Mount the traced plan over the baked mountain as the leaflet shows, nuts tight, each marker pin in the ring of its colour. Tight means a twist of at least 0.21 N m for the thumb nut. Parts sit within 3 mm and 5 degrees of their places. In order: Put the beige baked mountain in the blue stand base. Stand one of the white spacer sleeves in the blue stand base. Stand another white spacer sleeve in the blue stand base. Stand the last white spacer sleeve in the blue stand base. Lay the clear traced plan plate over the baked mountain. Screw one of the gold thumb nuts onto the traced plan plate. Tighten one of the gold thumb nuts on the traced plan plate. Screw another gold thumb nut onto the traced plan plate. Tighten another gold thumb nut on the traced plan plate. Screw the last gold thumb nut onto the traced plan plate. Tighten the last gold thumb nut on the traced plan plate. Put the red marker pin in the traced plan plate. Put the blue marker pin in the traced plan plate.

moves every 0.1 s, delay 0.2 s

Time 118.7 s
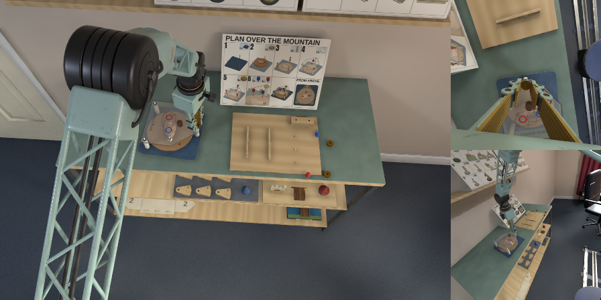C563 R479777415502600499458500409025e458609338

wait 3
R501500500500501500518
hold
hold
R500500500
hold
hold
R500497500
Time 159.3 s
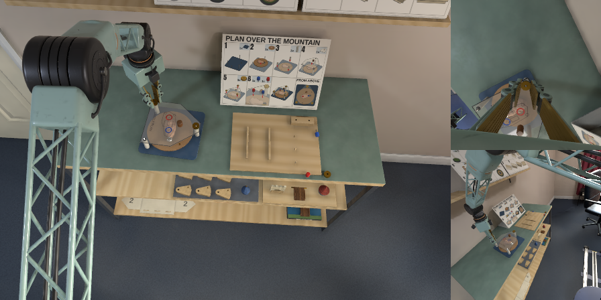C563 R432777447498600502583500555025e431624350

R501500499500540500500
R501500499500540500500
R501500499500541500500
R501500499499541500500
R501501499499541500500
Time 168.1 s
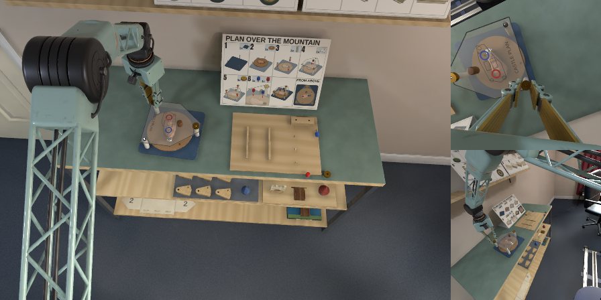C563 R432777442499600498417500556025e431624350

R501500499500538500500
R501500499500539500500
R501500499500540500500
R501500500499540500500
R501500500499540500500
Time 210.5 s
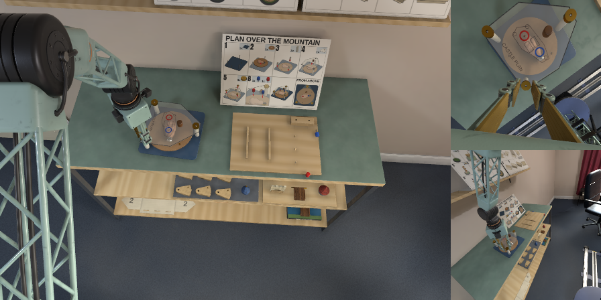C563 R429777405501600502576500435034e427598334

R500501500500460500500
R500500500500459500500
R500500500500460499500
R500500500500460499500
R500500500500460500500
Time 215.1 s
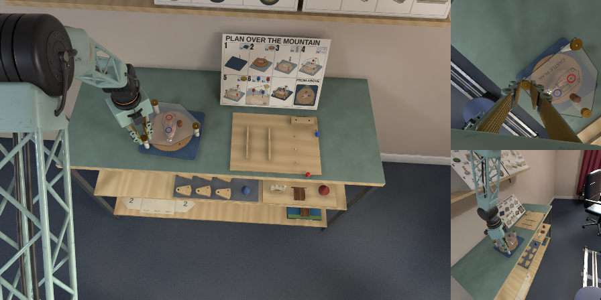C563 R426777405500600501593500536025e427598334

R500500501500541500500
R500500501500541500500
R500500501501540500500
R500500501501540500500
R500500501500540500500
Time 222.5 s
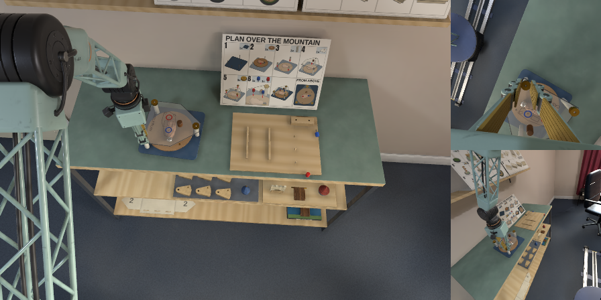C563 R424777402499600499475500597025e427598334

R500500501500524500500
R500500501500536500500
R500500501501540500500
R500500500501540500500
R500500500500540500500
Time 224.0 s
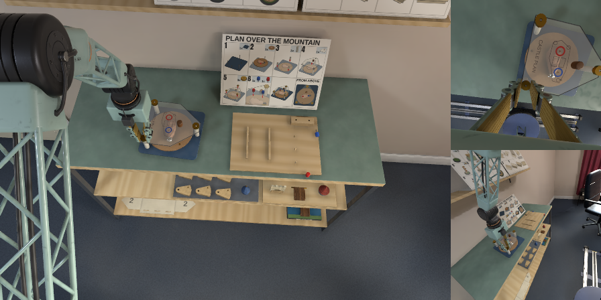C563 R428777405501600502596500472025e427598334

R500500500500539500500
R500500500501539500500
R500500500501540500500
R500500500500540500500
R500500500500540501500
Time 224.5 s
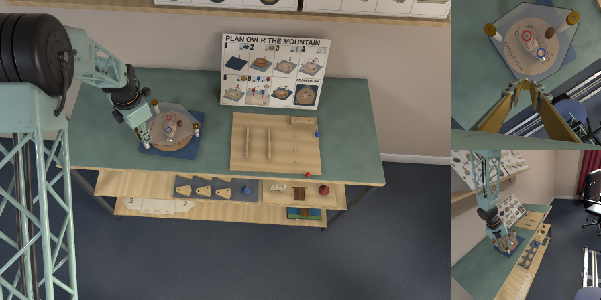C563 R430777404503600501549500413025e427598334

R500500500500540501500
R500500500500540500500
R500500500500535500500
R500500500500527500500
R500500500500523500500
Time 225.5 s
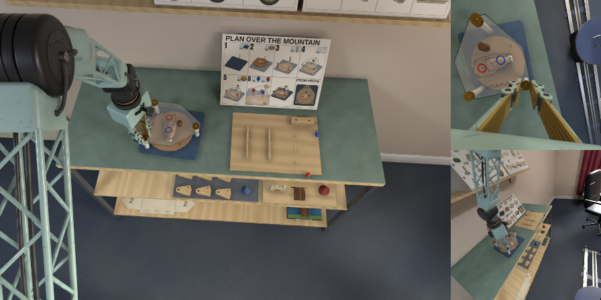C563 R430777401502600499461500408025e427598334

hold
hold
R500500500500506500500
R500500500500512500500
R500500500500515500500
R500500500500515500500
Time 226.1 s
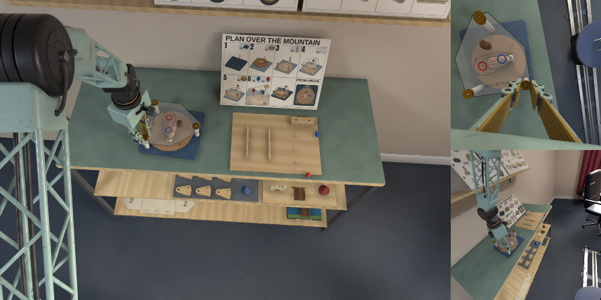C563 R430777401502600499454500411025e427598334

R500500500500510500500
hold
hold
R500500500500502500515
R500500500500502500513
hold
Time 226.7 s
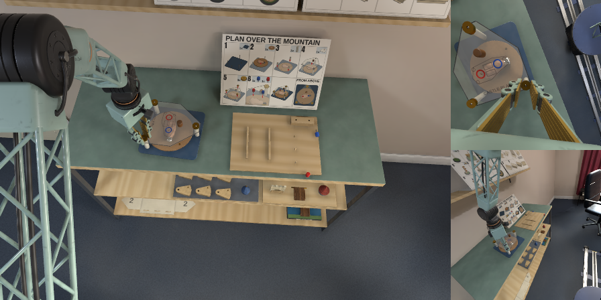C563 R430777401502600499443500418025e427598334

hold
R500499500
R500494500
R502488499
R514486497
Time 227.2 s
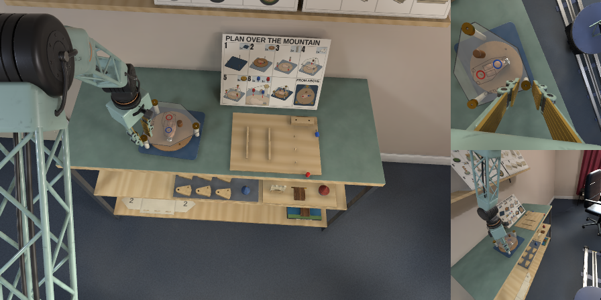C563 R430776401502600499442500419038e427597334

R528487495
R540493492500499500500
R547499489
R550503490
R550502491
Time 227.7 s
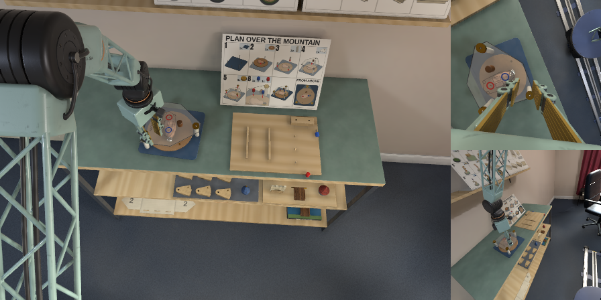C563 R449772397502600499442500418038e438593330

R549501490
R550501489
R550502488500499499500
R550503488
R551503489
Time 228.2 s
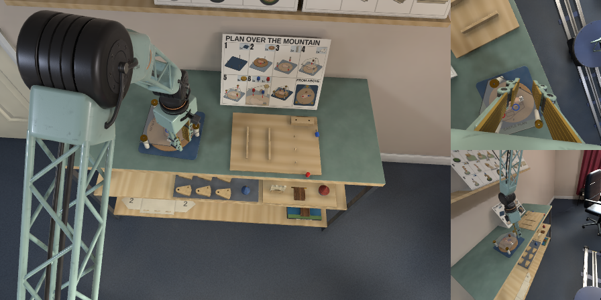C563 R476773391501600499443500418038e456593327

R551503490
R552503491499499499500
R552502491
R552501491
R551500491
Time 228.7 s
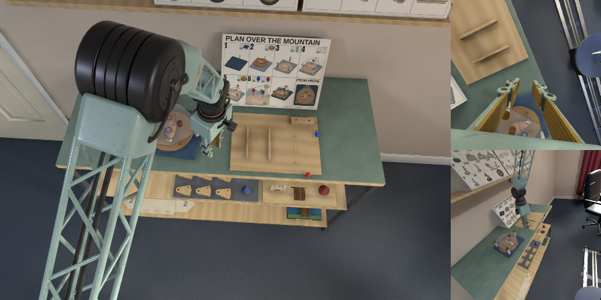C563 R502774387500600499444499417038e475596323

R549501490
R548502489500499498500
R548502489
R548503489
R549503490
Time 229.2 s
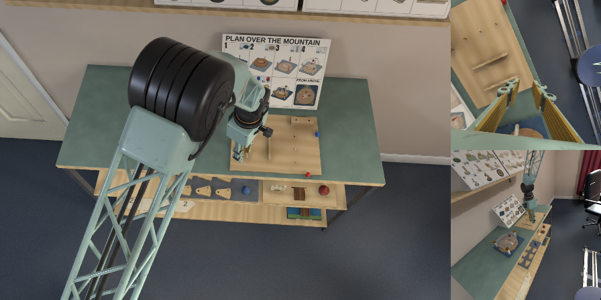C563 R529775381500600499445499417038e492600318

R550502490
R551503489
R551504488500499499500
R551503489
R551503490
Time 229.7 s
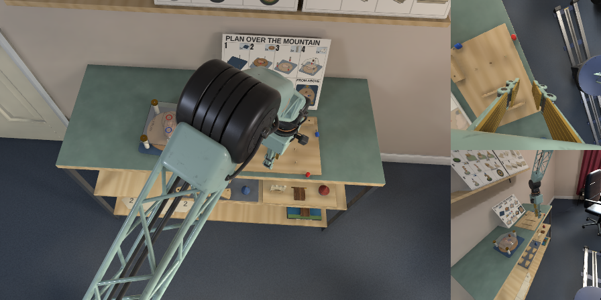C563 R557776375500600498445499416038e508606313

R551503489501500498500
R549503489
R542508489
R533513492500499498500
R518514496
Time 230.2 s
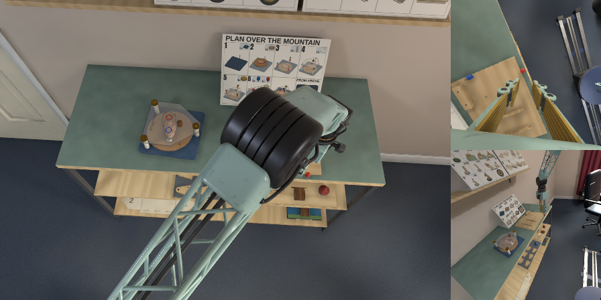C563 R584778370500600499446499416038e524615307

R505511500
R499507501
R499504501
hold
hold
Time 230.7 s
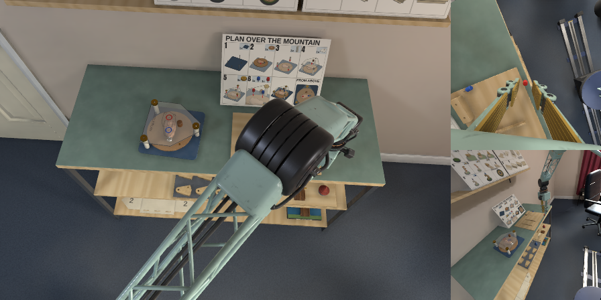C563 R588783369501600499446500416038e527620308

R500504501500500500494
R500508501
R500514501
R500517501
R500514501
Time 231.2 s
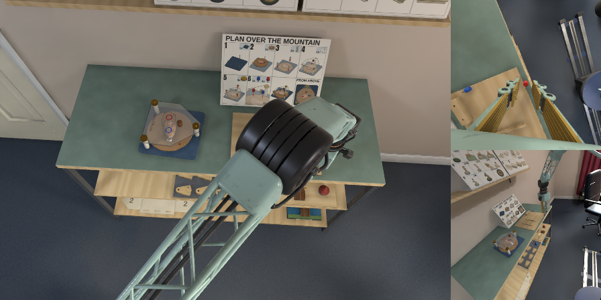C563 R588787369501600499446499416032e528622309

R499508500
R500503500
R500502500
hold
R500500500
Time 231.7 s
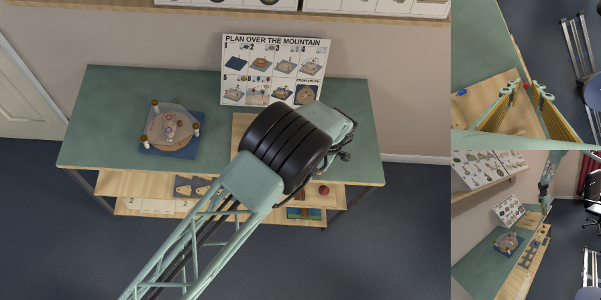C563 R588791369501600499446500416032e528625310

hold
hold
R500500500500500500476
hold
hold
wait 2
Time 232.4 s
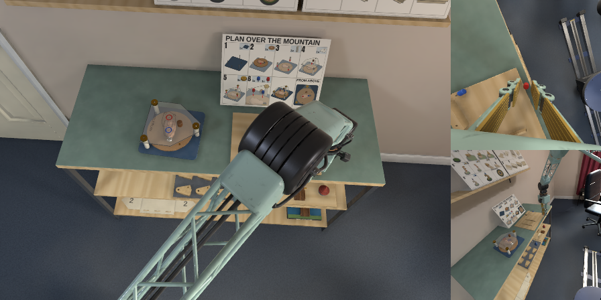C563 R588791369501600499446500416025e528625310

hold
R500499500
R500493500
R499486500
R492474502
R485465506500501500500
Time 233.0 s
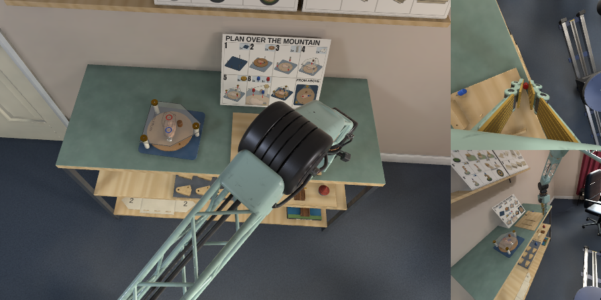C563 R588788369502600499446500416015e528623309

R477459510
R470461513
R463468516499501501500
R457475518
R454484520499501501500
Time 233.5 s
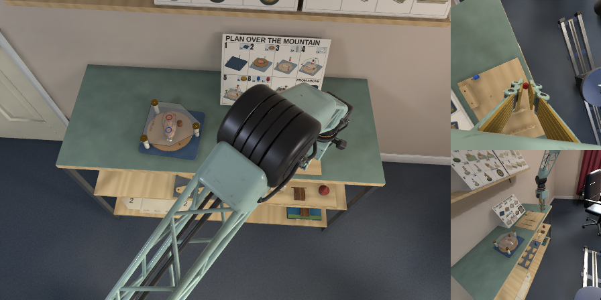C563 R574769375503600500445502416015e515607308

R452491521
R451496521
R451499519500501502500
R452500520500501502500
R452500520
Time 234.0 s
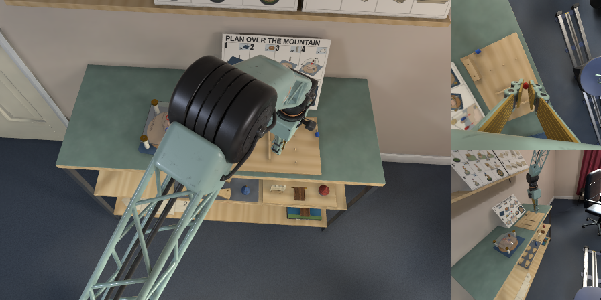C563 R551764385503600499444501417015e498600315

R452501520500501501500
R453500520
R452500521
R451501521500501502500
R451500521
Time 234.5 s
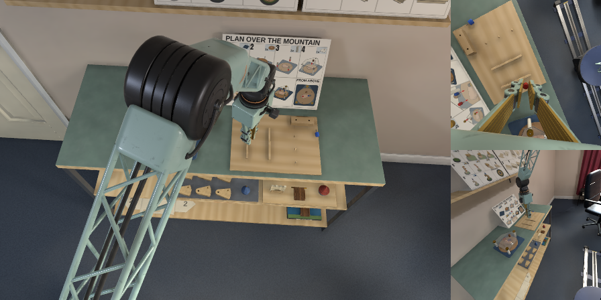C563 R524764396503600499443501418015e482598322

R451500521
R451500521501501501500
R452500521
R452500521
R451500521
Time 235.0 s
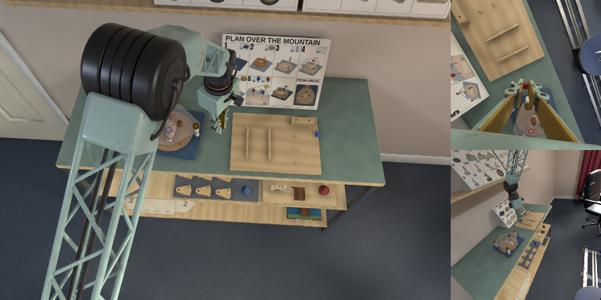C563 R497764407503600499441500419015e466599329

R450501522500501501500
R450502522
R451505522501501501500
R452506520
R457509518
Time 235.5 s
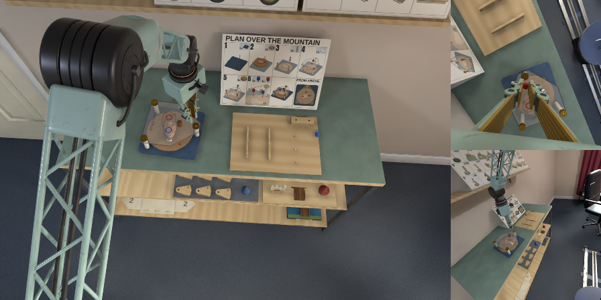C563 R470764419503600498440500420015e449603336

R464512516
R479512510
R494510503
R501507500
R501505500501501501500
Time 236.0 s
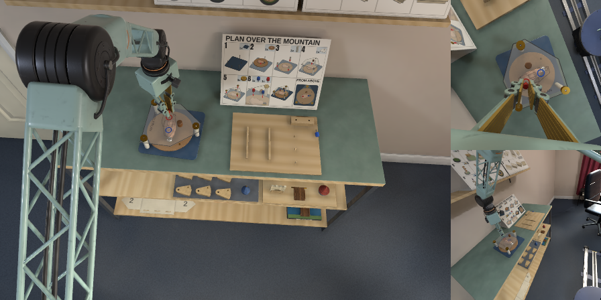C563 R451770426503600498440500420015e440609341

R500504500
R500502500
hold
hold
hold
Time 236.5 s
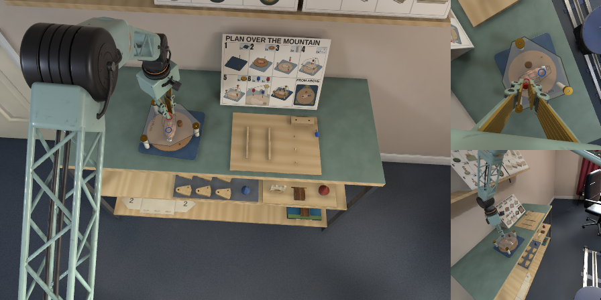C563 R452772426502600499439500421015e441609341

R500502499
R501504498
R501505499
R501505500
R500505500
R500506499
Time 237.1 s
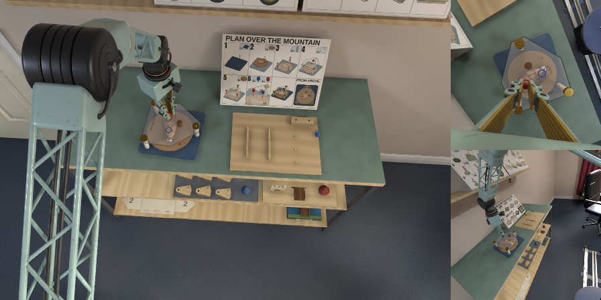C563 R452774426502600499439500421015e441610342

R500506499
R500506500
R500506500
R500505500
R500503500
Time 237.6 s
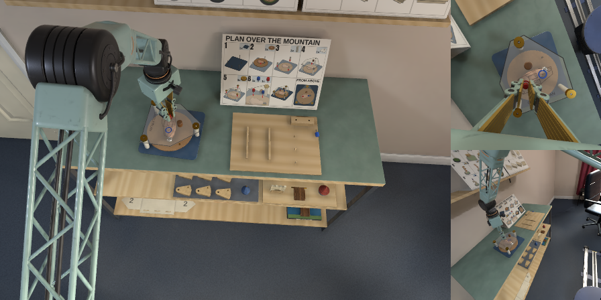C563 R452777426502600499439500421015e441612343

R500501500
R500500500
hold
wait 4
R500500500500500500517
hold
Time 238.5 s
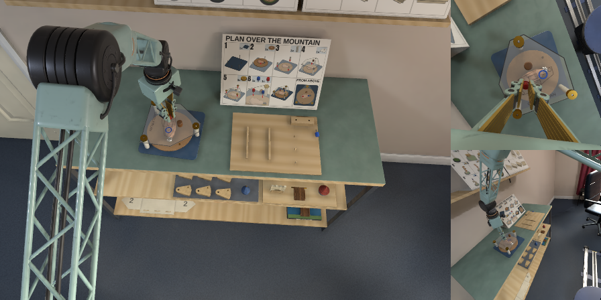C563 R452778426502600499439500421015e441613343

hold
hold
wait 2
R500498500
R500492500
R504484499500498500500
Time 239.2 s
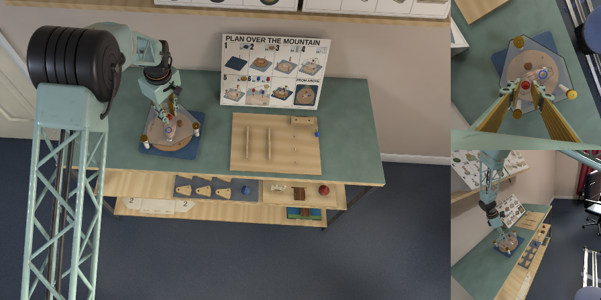C563 R452778426502600499439500421032e441612343

R513478499500494500500
R524478498500489499500
R535484496500485499500
R541491495500483499500
R543498495501482499500
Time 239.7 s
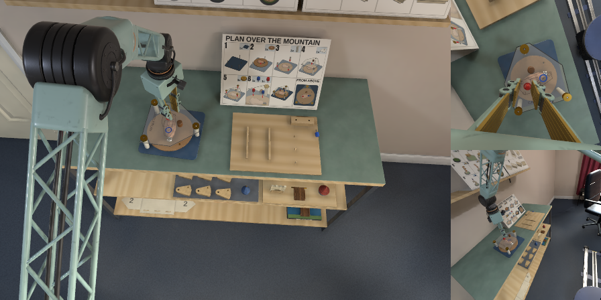C563 R459768425503600500449502414032e446606338

R543499495501482498500
R545497494501482497500
R545498494501482497500
R545499494501482498500
R545500495500482498500
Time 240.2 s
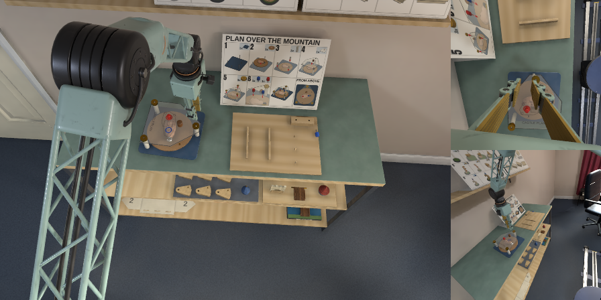C563 R484766423505600503482504402032e460605335

R543499495500482497500
R541499495501482497500
R542500494502482497500
R544501494501482497500
R544501494501482498500
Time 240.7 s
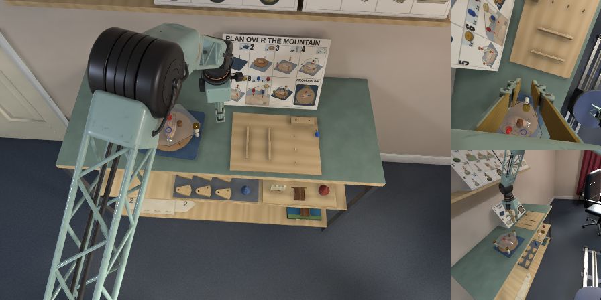C563 R508766422506600506518505402032e474606331

R544500494501482498500
R544500495501482497500
R543500496501483497500
R543499496501483497500
R544498496502482497500
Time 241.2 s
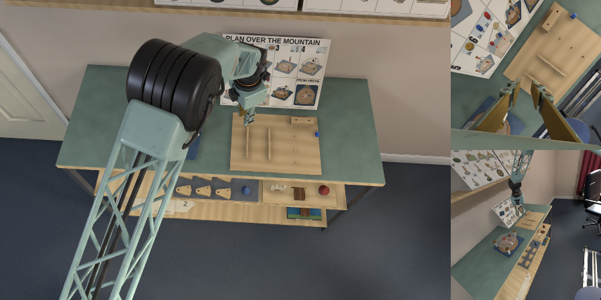C563 R532766420506599510551506414032e488609328

R543499495502482498500
R543500495501482498500
R543500496501482497500
R543500496502482497500
R544500495502482498500
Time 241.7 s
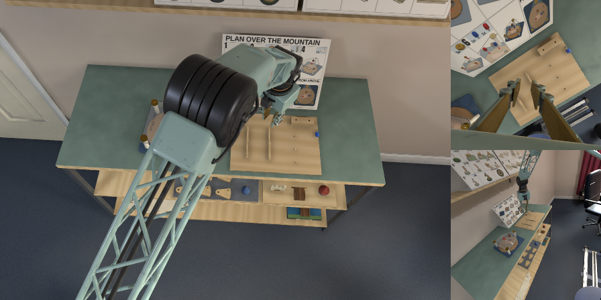C563 R555765418504599513578505437032e502615324

R544502495502482498500
R544503496502482497500
R542506495501482497500
R541510496501482497500
R540513495502483498500
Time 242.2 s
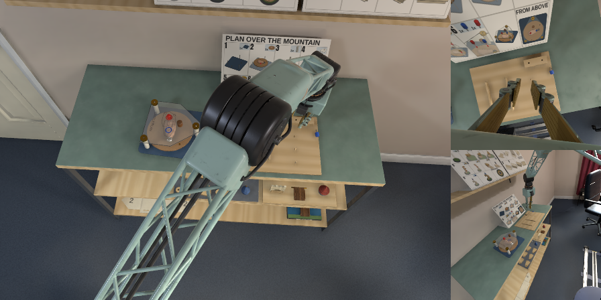C563 R580766416502599517596503472032e516625320

R538517495502483498500
R535522496502483497500
R530528499502485497500
R522528500502489498500
R511522501
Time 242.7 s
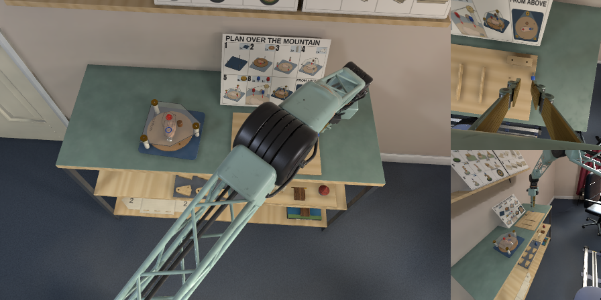C563 R597775414498598518600501502032e530643319

R502512502
R499506502
R499504501
hold
hold
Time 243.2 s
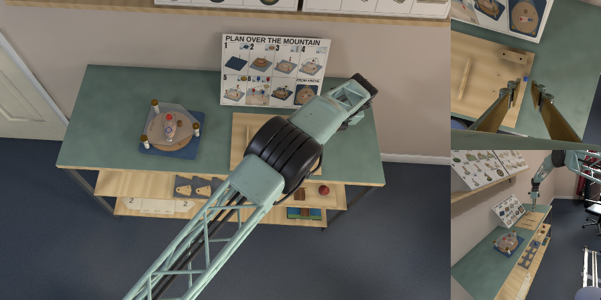C563 R601784415498598519600500509032e532650319

R500503500
R499508501
R499514502
R499517502
R500515502
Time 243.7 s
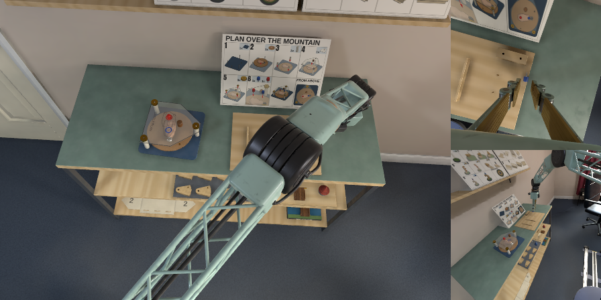C563 R601786415498598519600500509032e532652320

R500509502
R500504501
R500501501
hold
R500500500
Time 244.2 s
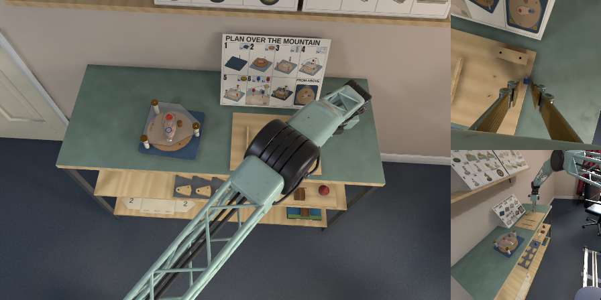C563 R601792416498598519600500509032e533655321

hold
hold
R500500500500500500477
hold
hold
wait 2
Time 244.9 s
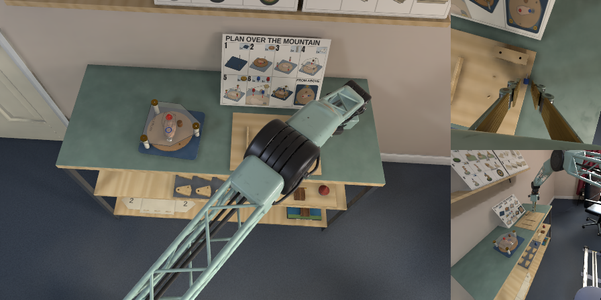C563 R601792416498598519600500509023e533655321

hold
R500499500
R500494500500500500494
R499487500
R493476499497498498500
R485467499494496496500
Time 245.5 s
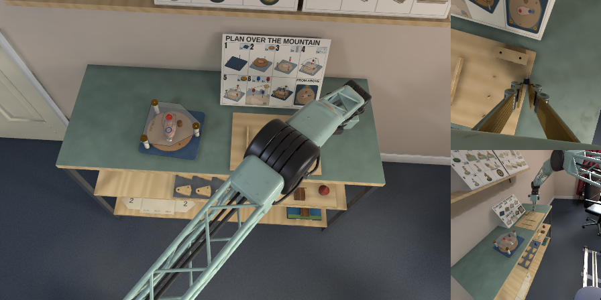C563 R601790416499598520600500509014e532653320

R474462500490495494500
R466463500487493492500
R460469501485492491500
R455474500484492490500
R451482500483492490500
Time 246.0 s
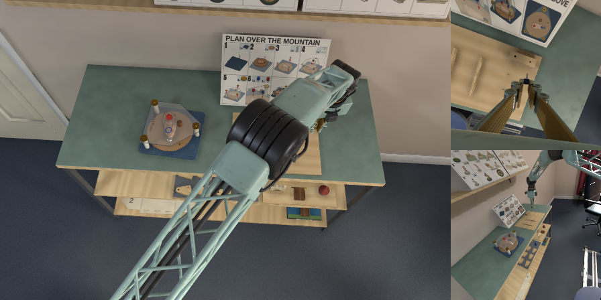C563 R588773416508599508598491519014e517634325

R448489500484492490500
R448494502484493491500
R448497503485493491500
R448499503485493491500
R446499501486493491500
